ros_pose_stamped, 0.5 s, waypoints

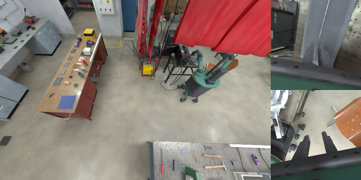R 466 -244 291, 6 -7 -100, 62 -78 9, 36. L 755 125 65, 48 0 -88, -88 0 -48, 15. Base. Camera -1297 1590 1745, 48 0 -88, 3 -100 2
right_pose: {position: {x: 0.4659, y: -0.2445, z: 0.2907}, orientation: {x: 0.943, y: 0.329, z: 0.015, w: 0.044}}
right_gripper: {position: 0.0355}
left_pose: {position: {x: 0.7549, y: 0.1249, z: 0.0647}, orientation: {x: -0.683, y: 0.687, z: -0.176, w: 0.175}}
left_gripper: {position: 0.0149}
base: {forward: 0.0000, left: 0.0000, turn_left: 0.000}

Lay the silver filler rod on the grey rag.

right_pose: {position: {x: 0.4659, y: -0.2445, z: 0.2907}, orientation: {x: 0.943, y: 0.329, z: 0.016, w: 0.044}}
left_pose: {position: {x: 0.7119, y: 0.1247, z: 0.1603}, orientation: {x: -0.683, y: 0.688, z: -0.175, w: 0.173}}
base: {forward: 0.0002, left: 0.0001, turn_left: 0.000}
